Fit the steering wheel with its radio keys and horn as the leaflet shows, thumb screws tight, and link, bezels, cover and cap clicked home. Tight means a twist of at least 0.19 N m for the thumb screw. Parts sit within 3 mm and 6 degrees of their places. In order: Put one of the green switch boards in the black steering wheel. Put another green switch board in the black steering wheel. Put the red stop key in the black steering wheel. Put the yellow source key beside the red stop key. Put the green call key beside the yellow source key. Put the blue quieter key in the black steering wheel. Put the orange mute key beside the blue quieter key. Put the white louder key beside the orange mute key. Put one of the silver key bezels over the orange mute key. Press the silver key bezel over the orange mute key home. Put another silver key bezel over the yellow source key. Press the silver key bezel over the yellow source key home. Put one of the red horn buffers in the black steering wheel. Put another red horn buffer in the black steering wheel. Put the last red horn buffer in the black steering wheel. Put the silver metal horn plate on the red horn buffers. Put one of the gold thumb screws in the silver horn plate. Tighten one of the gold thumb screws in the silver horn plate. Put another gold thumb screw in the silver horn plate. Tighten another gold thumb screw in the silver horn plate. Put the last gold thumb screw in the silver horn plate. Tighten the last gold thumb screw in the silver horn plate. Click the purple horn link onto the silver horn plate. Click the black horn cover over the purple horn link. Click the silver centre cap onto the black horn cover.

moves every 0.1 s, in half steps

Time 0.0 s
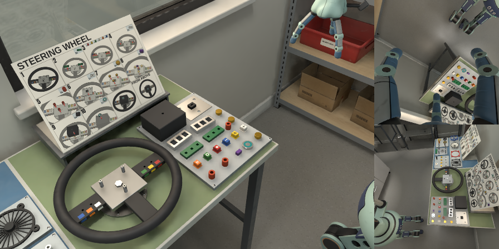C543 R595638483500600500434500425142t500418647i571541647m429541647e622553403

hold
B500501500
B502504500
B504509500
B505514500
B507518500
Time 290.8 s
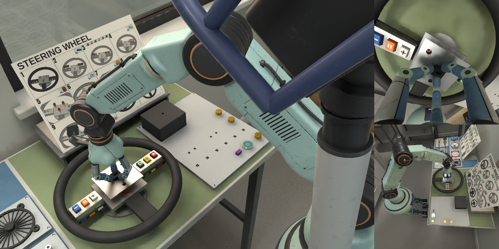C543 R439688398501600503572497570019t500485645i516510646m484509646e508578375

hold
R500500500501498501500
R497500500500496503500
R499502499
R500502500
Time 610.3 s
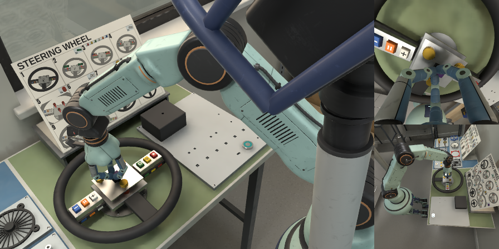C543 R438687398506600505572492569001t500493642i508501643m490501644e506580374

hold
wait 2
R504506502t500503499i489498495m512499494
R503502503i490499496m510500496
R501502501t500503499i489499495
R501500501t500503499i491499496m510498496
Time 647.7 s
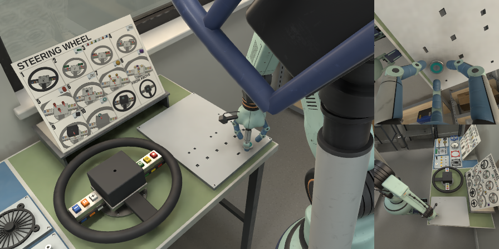C543 R539703442500600500528500596047t500468647i527515646m473516646e547567398

R500510500
R500508500
R500508500
R500508500
R500508500
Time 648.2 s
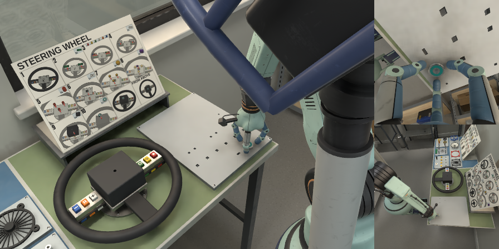C543 R539706442501600500528500596047t500468647i527515646m473516646e547568399

hold
hold
R500502500
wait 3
Rt500505500i496498500m504498500
hold
Rt500505500m504498500
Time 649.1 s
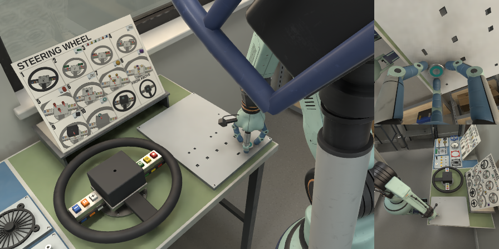C543 R539706442500600500528500596040t500472646i524514646m476514646e546568400

Rt500505500i496498500m504498500
Rt500505500m503498500
Ri497498500m503497500
Rt500505500i497498500m504497500
Rt500501499i499499499m501499499
Rt500505498i495497498m506497498
Rt500506497i492495496m508495496
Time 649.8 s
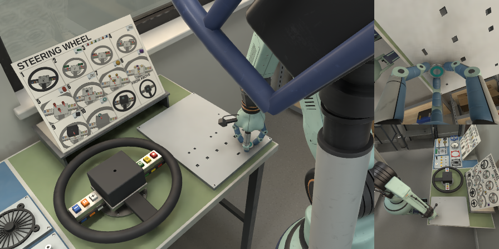C543 R539706442500600500528500596033t500476646i521512646m479513646e546568400

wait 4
R500500500
R500498500
R500496500
R500496500
R500496500
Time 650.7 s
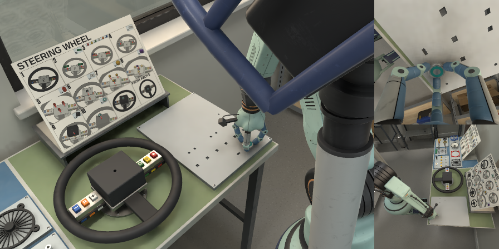C543 R539706442500600500528500596031t500477646i521512646m479512646e547568399

hold
hold
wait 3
R500496500
R500492500
R500484500
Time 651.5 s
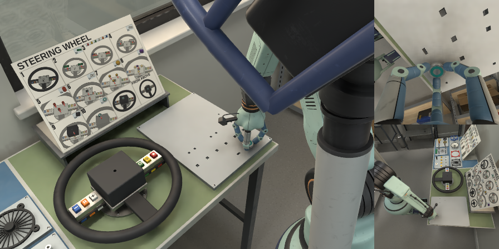C543 R539705442500600500528500596031t500477646i521512646m479512646e547567398

R499476499
R494470497
R490470495
R475470491
R461472484
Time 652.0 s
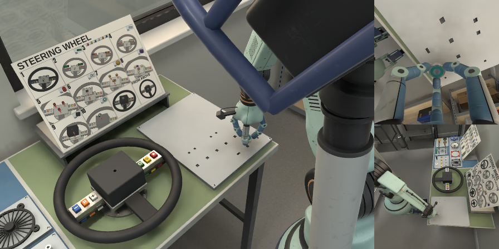C543 R537698442500600500528500596031t500477646i521512646m479512646e548563392

R450472478
R443472474
R436470472
R432468473
R430468472
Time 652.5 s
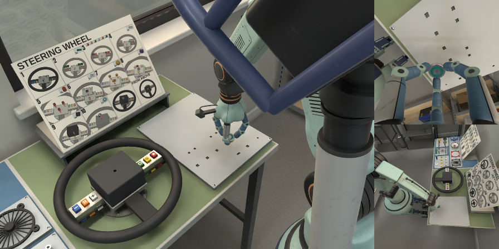C543 R520689434501600500528499596031t500477646i521512646m479512646e545560384

R433470469
R433470466
R435470468
R433468469
R432468471
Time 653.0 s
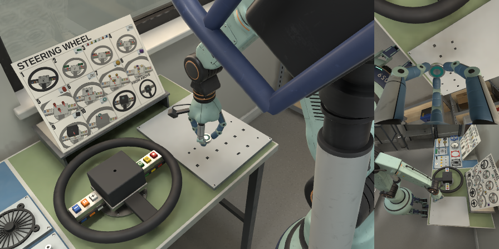C543 R504681427501600500528499596031t500477646i521512646m479512646e542558377

R432470471
R430474469i493496498m508497497
R430484469
R429490468
R428496469
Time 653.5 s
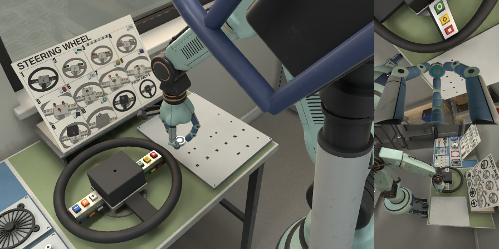C543 R483675417501600500528499596031t500477646i521512646m480513646e537559375

R428498469
R426500468
R428500466
R426498468
R428498469
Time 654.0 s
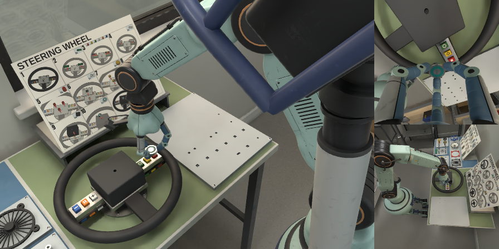C543 R463674409501600500528499596031t500477646i521512646m480513646e527564375

R429498468
R433498469
R442498472i492497497m507495497
R448500477
R458502482
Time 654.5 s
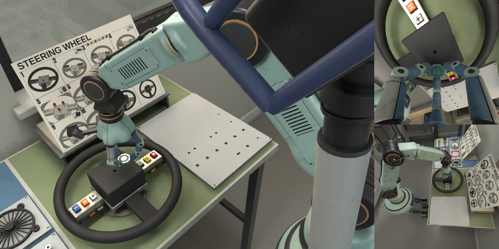C543 R446674401501600500528500596031t500477646i521512646m479512646e517570374

R465502486
R476508489
R486514494
R494514497
R496508498
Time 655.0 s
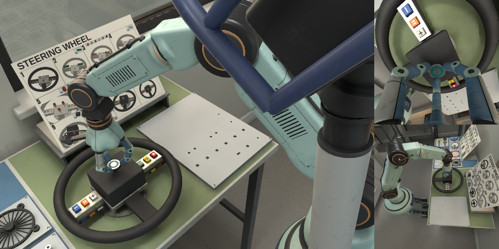C543 R440676398501600500528500596031t500477646i521512646m479512646e513573374

R499504499
hold
hold
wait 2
Rm508497497
hold
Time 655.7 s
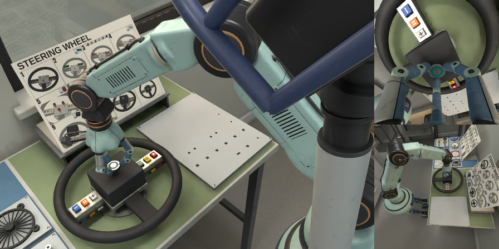C543 R440677398500600500528500596031t500477646i521512646m479512646e513573374

hold
R499502501
R499504501503500500500
R499504501
R500504500501500501500
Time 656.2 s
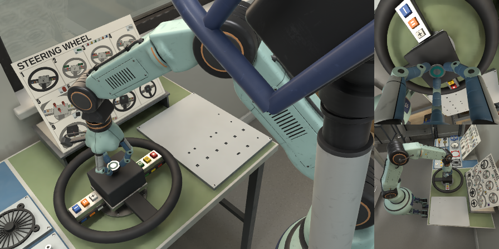C543 R440677399500600501528499596031t500477646i521512646m480512646e512574374

R501504501
R501504501
hold
Ri492495496
hold
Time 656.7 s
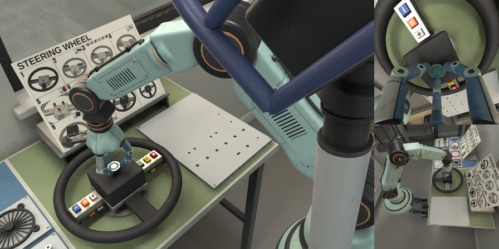C543 R440678399500600501528499596031t500477646i521512646m480512646e513573374

hold
hold
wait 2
R499500499
hold
hold
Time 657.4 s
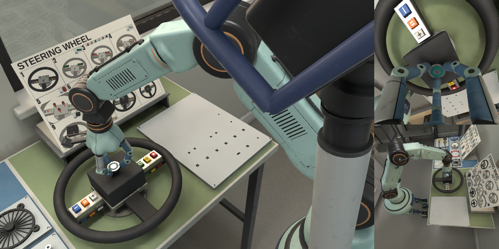C543 R440678398500600501528499596031t500477646i521512646m480512646e512574374

R500502500
R500504500i492497497
hold
R500502500
R500502500
R500504500
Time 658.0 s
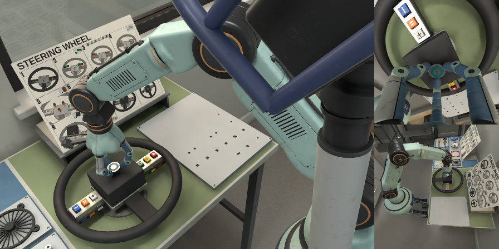C543 R440679399500600501528499596031t500477646i521512646m480512646e512574374

hold
R500502500
hold
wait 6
R503502500
hold
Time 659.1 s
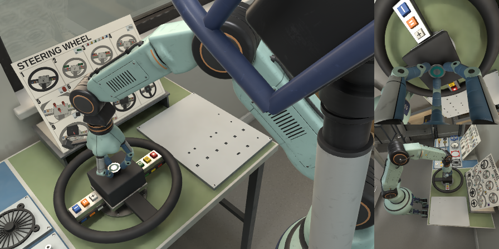C543 R440679398500600501528499596031t500477646i521512646m480512646e512574374

R500500500
hold
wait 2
R500502500
hold
hold
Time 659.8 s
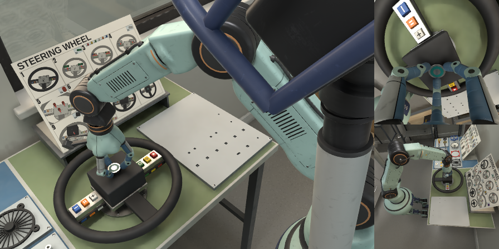C543 R440680398500600501528499596031t500477646i521512646m480512646e512574374

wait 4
R500502500
hold
R500502500
R500502500t500505499m507495497
hold
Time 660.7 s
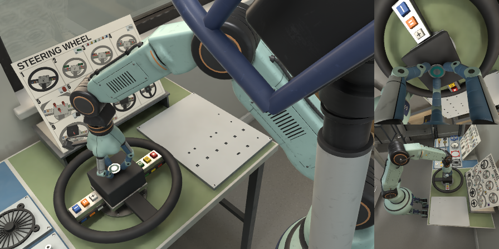C543 R440680398500600501528499596031t500477646i521512646m479512646e512574374

R500502500
R500504500
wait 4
Rm508497497
hold
hold
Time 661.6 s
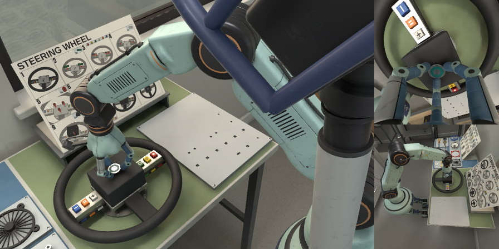C543 R440680398500600501528499596031t500477646i521512646m479512646e512574374

R500502500t500502499i496498499m504498499
R500500500t500499500i499500500m500499500
Rt500498500i502501500m498501500
Rt500496500i504502500m496502500
R500498500t500496500
R500494500t500496500
R500490500t500497500
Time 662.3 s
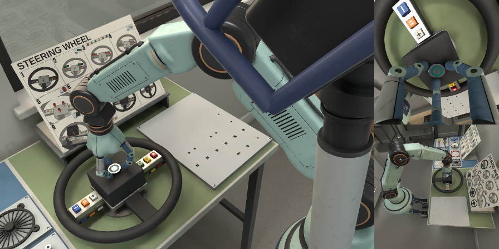C543 R440679399500600501528499596041t500472647i525514646m475514646e512574374

R500490500
R499490501i501500500m499501500
R499490501
hold
hold
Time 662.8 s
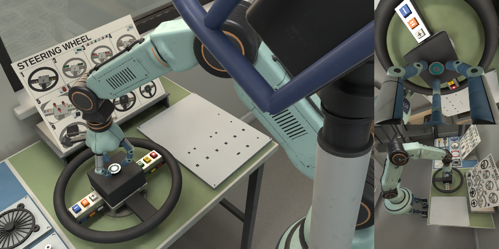C543 R440677399500600501528499596043t500470647i526515646m474515646e513573374

Rt500505500i496498500m504498500
hold
Rt500505500
Rt500501500
Rt500505498i494497498m506496498
Rt500501500i499499500m501499500
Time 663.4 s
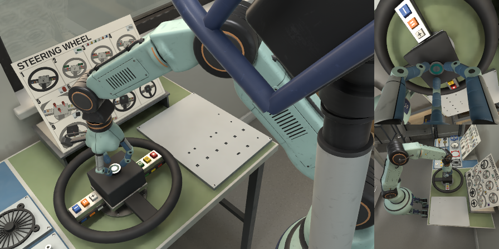C543 R440677399500600501528499596032t500476646i521512646m479512646e513573374

Rt500504498i495497498m505497498
Rt500508501i494496501m506496501
Rt500501500i499500500m501500500
Rt500503499i496498498m504498498
Rt500504501i497498501m503498501
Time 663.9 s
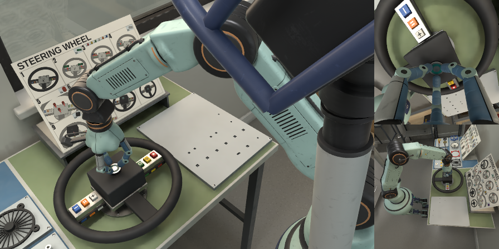C543 R440677399500600501528499596021t500481646i516509645m484509645e513573374

Rt500503501i499499501m502499501
Rt500502501i499500502
Ri500500501
Rt500504498i496498498m504497498
Rt500502500i497498500m503498500
Rt500502499i497498498m503498499
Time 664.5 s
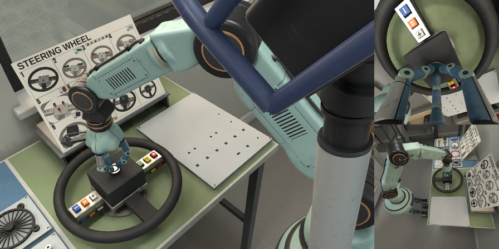C543 R440677399500600501528499596011t500487645i512507646m488507645e513573374

Rt500504498i494496497m505497497
Rt500500501i499500500m501500500
Rt500502500i497498499m503498499
Rt500503499i496498498m504498498
Rt500501500i501500501m499501501
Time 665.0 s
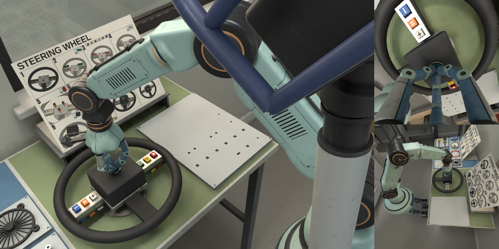C543 R440677399500600501528499596003t500490645i508505644m492505644e513573374

Rt500497501i504502502m497502502
Ri504502503m496502503
hold
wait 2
R501502499
R501504499
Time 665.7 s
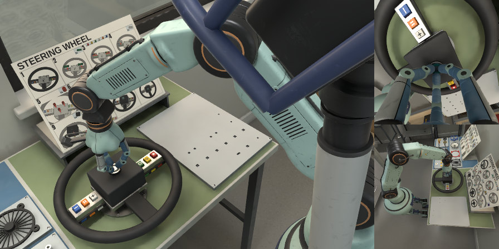C543 R440678399500600501528499596010t500487646i511506647m489506647e513573374

R500504500
R500504500
R500504500
R500506500
R500508500m500501500
Ri500501500
R500510500t500500501
R500512500
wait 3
Rt500498501m500500501
hold
hold
Rt500498501
hold
Rm499501501
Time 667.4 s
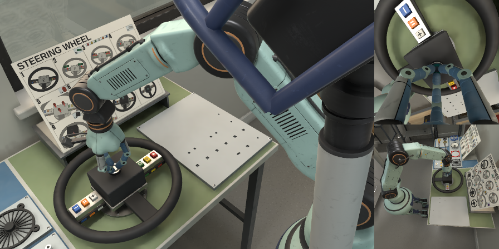C543 R440678398500600501528499596009t500488646i511507646m489506646e513573374

Rt500498501
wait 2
R500510500
R500506500t500497502i501500501
R500502500
R500498500
R500498500m499501501
R500496500t500493501i504502500m495503500
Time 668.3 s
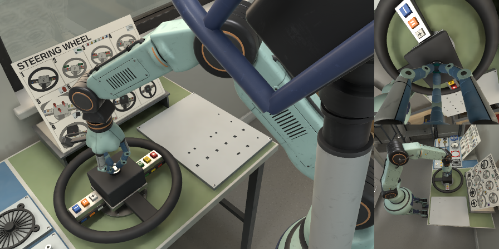C543 R440677398500600501528499596012t500485648i512507647m488507647e513573374

Rt500488499i507504499m493504499
Rt500492499
Rt500497499
Rt500502499
hold
Rt500495499i506503500m494503500
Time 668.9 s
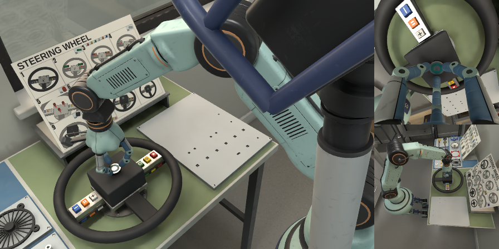C543 R440677399500600501528499596027t500478647i519511646m482511646e513573374

Rt500492500i507504500m493504500
hold
Rm496502500
hold
R500502500
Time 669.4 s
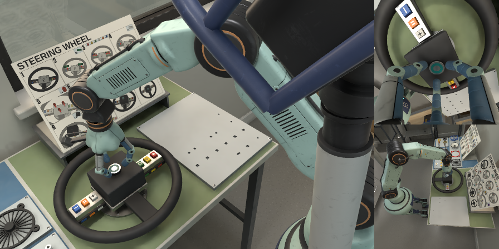C543 R440677399500600501528499596043t500470647i526515646m474515646e513573374

R500504500
R500508500
R500510500
R500510500
R500510500
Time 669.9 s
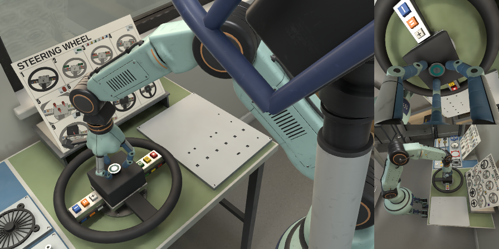C543 R440679399500600501528499596044t500470647i526515646m474515646e512574374

hold
R500504500
hold
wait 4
R500502500t500502500i498499500m502499500
R500504500t500504499i495497499m505497499
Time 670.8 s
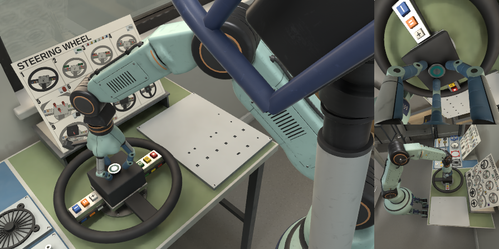C543 R440680399500600501528499596043t500470647i525514646m474515646e512574374

Rt500505500i496498500m504498500
Rt500504500i497498500m504498500
Ri497499499m502499499
Rt500502499i495498498m504498498
Rt500504499i494497498m505497498
hold
Rt500503499
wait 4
R500498500
hold
R500498500
R500496500
hold
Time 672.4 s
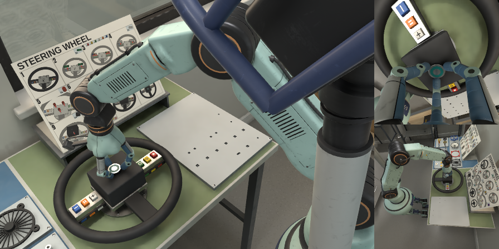C543 R440680399500600501528499596032t500476646i521512646m479512646e512574374

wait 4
Rt500501500i497499499m503499499
R500500500t500500501i501500500m501500500
Rt500498500i502501500m498501500
Rt500496500i504502500m496502500
Rt500493499i505503500m494503500
Rt500494500m496503500
Ri503502500
